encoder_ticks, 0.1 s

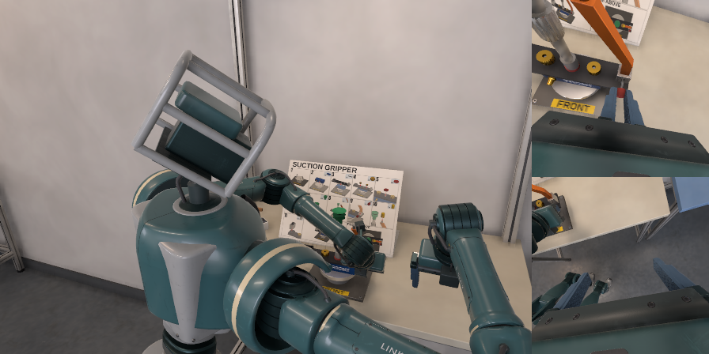R joints 80 81 -62 127 -87 84 18, 399 -300 1104, 34 18 -92, 47 -88 0, 110. L joints 83 1 -107 85 -136 94 120, 526 8 926, 61 36 -71, 50 -86 0, 14. Torso joints 437. Base. Camera -257 -634 1644, 52 76 -39, 81 -59 -6
2960,2973,1347,3492,1056,3006,2254,110,2987,2064,832,3011,503,3123,3416,14,437,0,0,2048

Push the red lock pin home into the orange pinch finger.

2960,2972,1347,3492,1056,3006,2254,110,2989,2072,832,3001,502,3109,3403,0,437,0,0,2048
